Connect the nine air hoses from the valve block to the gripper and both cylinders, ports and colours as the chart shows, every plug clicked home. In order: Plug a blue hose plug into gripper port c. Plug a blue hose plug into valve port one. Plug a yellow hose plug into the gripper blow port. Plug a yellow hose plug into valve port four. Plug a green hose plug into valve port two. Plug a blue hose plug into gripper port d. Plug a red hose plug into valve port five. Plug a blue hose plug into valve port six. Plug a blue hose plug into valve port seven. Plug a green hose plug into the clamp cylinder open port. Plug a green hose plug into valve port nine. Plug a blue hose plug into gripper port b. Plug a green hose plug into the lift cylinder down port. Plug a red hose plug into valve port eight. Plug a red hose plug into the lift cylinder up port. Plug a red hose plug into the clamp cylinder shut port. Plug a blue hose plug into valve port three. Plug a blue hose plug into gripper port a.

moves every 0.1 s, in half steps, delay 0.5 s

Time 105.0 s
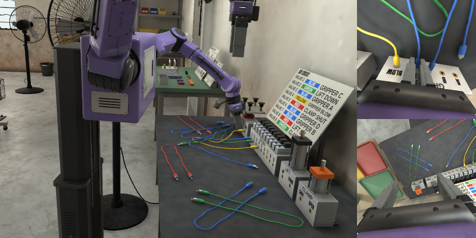C518 R540525474499600501508499600094e472476425 L580630630528596501492501600024e497530649

L465454504500514500500
L450456503500524500500
L442460503499532498500e388600524
L437466502499538498500
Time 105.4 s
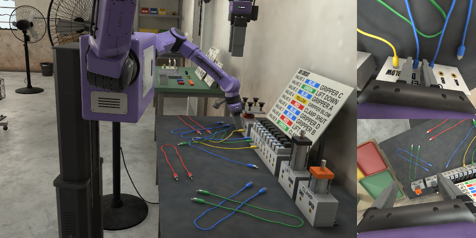C518 R539525475499600501508499600094e472476425 L580629631528596501491502600023e497530650

L432466506499538498500
L430466507502538499500
L433468507502538499500
L442474509502540499500
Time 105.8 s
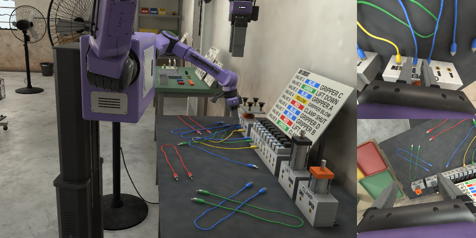C518 R539525474499600501508499600094e472476425 L575622631529596499498502600023e485536654

L449484508500540500500e448538481
L458492507500540500500
L465500506500538500500
L468504504501540502500
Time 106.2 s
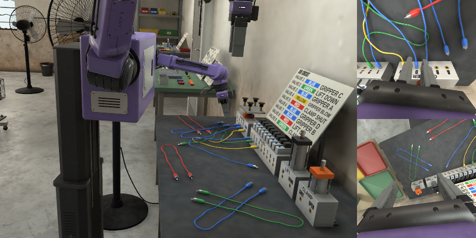C518 R539525475499600501508499600094e472476425 L564616631529595492520502598023e466554654

L471504504501540502500
L471502504500540503500e487512492
L471502504498538501500
L470502507500538500500
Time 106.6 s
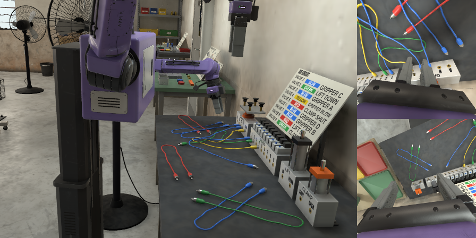C518 R539525474499600501508499600094e472476425 L554612633528595486542501591023e456562651

L469504506500538500500
L469502506500536500500
L472502503500534500500
L478502504500528500500
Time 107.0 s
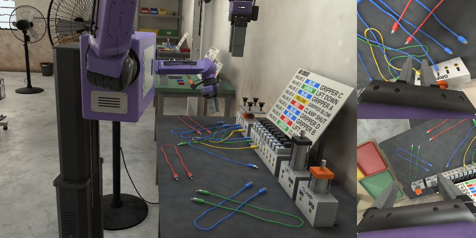C518 R539525474499600501508499600094e472476425 L549612633524595481560501580023e452564650

L484502502501522502500
hold
L496500501
hold
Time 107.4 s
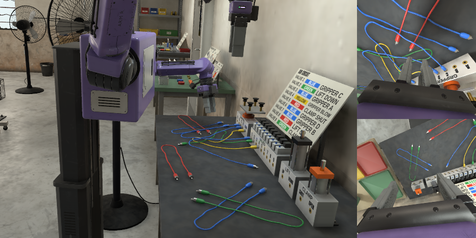C518 R539525475499600501508499600094e472476425 L543613635518595475578502562023e450565648

hold
L502508496501502502500
L504520489504506502500e512504503
L508536481508512504500
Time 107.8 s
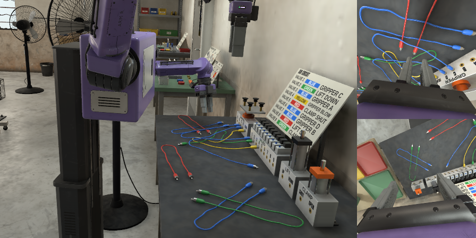C518 R539525475499600501508499600094e472476425 L540613635514595473586502550023e449565648

L512548476512514506500
L512556473514516505500
L514558475512514506500e534494509
L508550481508510504500
L504538489504506502500
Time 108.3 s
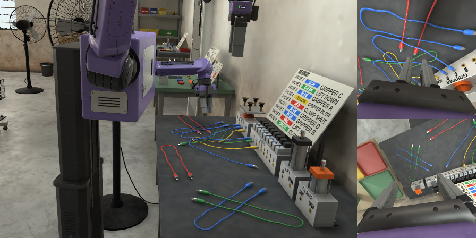C518 R539525475499600501508499600094e472476425 L540614635513596474587502549023e450565648

L499524496
hold
hold
hold
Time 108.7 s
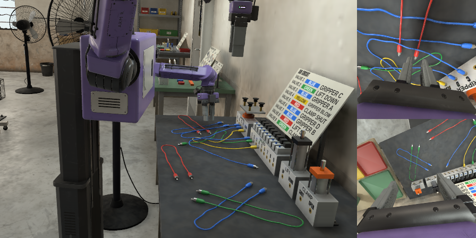C518 R539525475499600501508499600094e472476425 L542623630507598479591502541023e455564650

hold
hold
L500504500502500499500
L500508500
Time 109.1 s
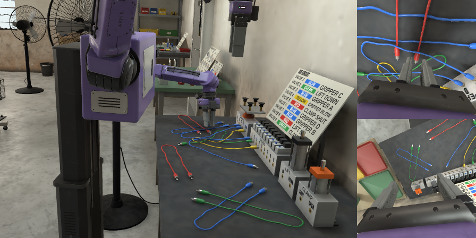C518 R539525475499600501508499600094e472476425 L543629629506598481592502538023e457564650

L500510500
L500510500
L500510500
L500512500
L500512500
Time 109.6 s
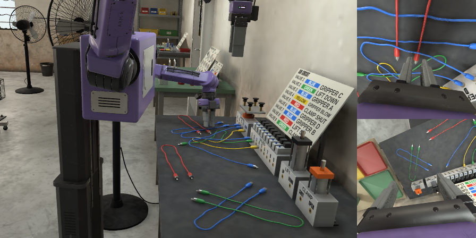C518 R539525475499600501508499600094e472476425 L543629629506598481592502539023e457564650

L500512500
L500512500
L500512500
L500512500
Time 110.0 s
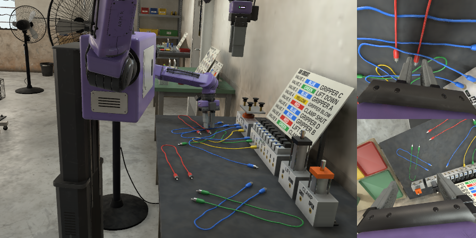C518 R539525475499600501508499600094e472476425 L543631629506598482592501539023e457565650

L500510500
L500508500
L500506500
L500506500
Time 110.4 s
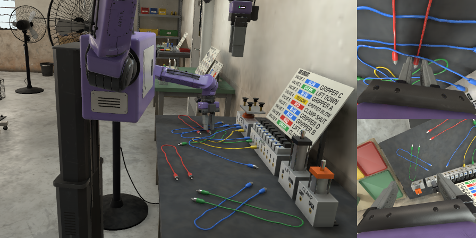C518 R539525475499600501508499600094e472476425 L543633629506598482592501539023e457565650

L500506500
hold
hold
hold
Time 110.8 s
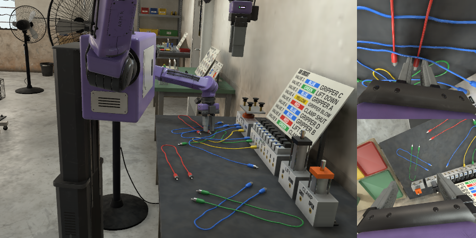C518 R539525475499600501508499600094e472476425 L543635629506598482592501539023e458565650

hold
L500500500500500500490
L500500500500500500490
L500500500500500500493
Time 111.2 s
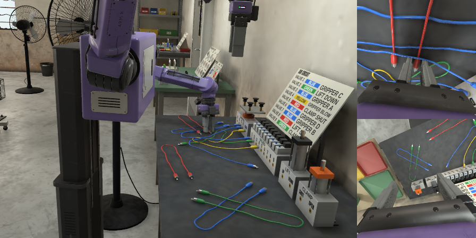C518 R539525474499600501508499600094e472476425 L543636629506598482592501539023e458565650

L500500500500500500493
L500500500500500500494
L500500500500500500494
hold
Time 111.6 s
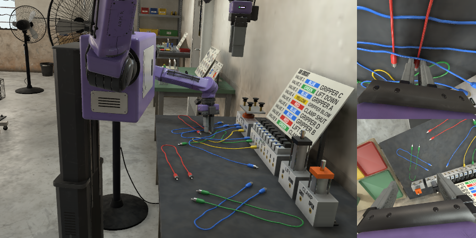C518 R539525474499600501508499600094e472476425 L543636629506598482592501539013e458565650

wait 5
L500490500e496504498
L500480500
L502464493500498500500
L504456485
L508452471500494500500
L513454460500492500500e516484508
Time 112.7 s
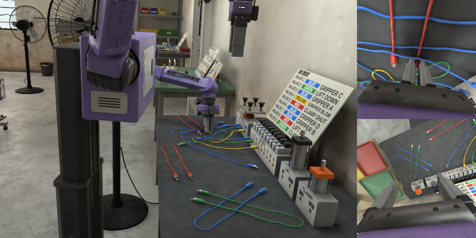C518 R539525474499600501508499600094e472476425 L543636629506598482592501539012e458565650

L516458448500488500500
L520460443500488500500
L520464440500486500500
L522468439500486500500
